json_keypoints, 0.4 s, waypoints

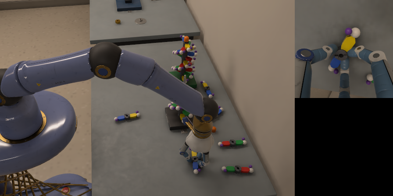R 639 -137 796, 0 0 -100, 98 -20 0, 18, tips 0 -22 146, 11 9 144, -12 9 144. Base. Camera 380 -711 1675, 11 72 -69, 99 -15 0
{"arm": {"points": [639.3, -137.6, 915.8, 620.6, -133.8, 795.8, 657.6, -141.2, 795.8], "thumb": [0.0, -22.0, 146.3], "index": [10.7, 8.6, 144.1], "middle": [-11.6, 9.1, 144.4]}, "base": [0.0, 0.0, 0.000]}

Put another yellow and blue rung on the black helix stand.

{"arm": {"points": [639.4, -137.6, 921.5, 628.2, -135.2, 801.5, 650.4, -139.7, 801.5], "thumb": [0.0, -12.4, 142.8], "index": [6.9, 2.0, 141.5], "middle": [-8.8, 3.7, 142.6]}, "base": [0.0, -0.5, 0.000]}
